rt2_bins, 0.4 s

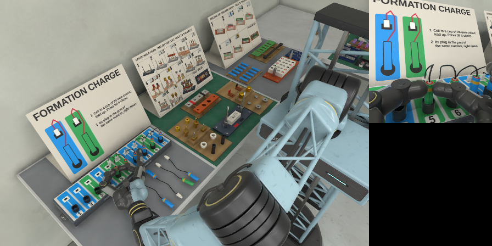R 548 -426 80, -21 -98 0, -98 21 1, 5, tips 0 -17 159, 30 95 176, 0 12 161, -30 95 176. Base. Camera 779 184 915, -48 -52 -70, -74 67 1

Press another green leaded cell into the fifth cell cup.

0 128 128 130 128 128 128 255 128 128 128 128 128 128 128 128 128 128 128 128 128 128 128
